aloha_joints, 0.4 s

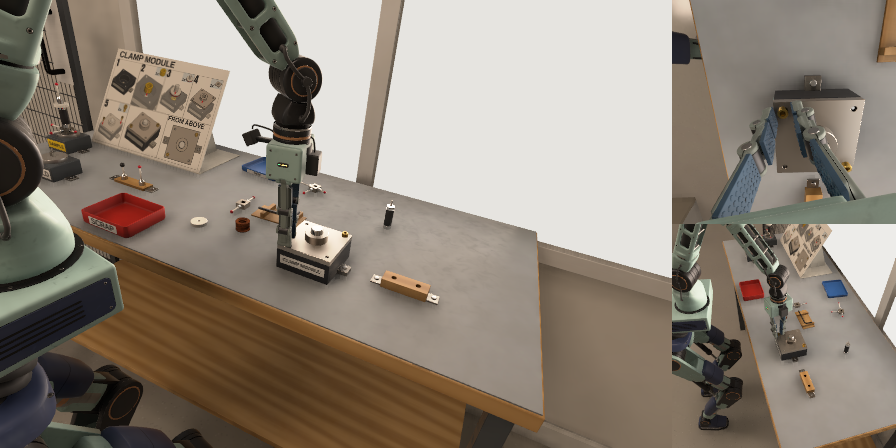R joints 18 19 -7 122 3 39 40, 391 -162 79, 0 0 -100, 92 39 0, 21. Torso joints 303. Base. Camera -116 -554 468, 76 43 -49, 54 -83 11
[0.316, 0.326, -0.119, 2.132, 0.059, 0.685, 0.696, 0.15, 0.303, 0.000, 0.000, 0.000]

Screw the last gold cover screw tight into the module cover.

[0.486, 0.325, 0.074, 2.136, -0.036, 0.680, -0.183, 0.15, 0.303, 0.000, 0.000, 0.000]
